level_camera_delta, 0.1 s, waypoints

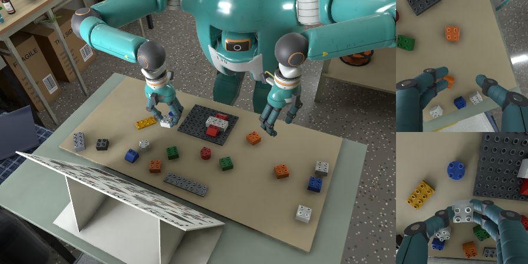R -157 715 697, 0 100 0, 95 0 -31, 20, tips 0 -18 146, 12 20 147, -12 20 147. L 167 658 596, 0 100 0, 84 0 54, 44, tips 0 31 146, 12 -30 147, -12 -30 147. Base. Camera 784, -6 75 66, 100 8 0

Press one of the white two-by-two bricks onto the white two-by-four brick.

R534498501501505500486t500511496i500491497m500491497 L499500500500500500499t500500500i500500500m500500500 B501500500
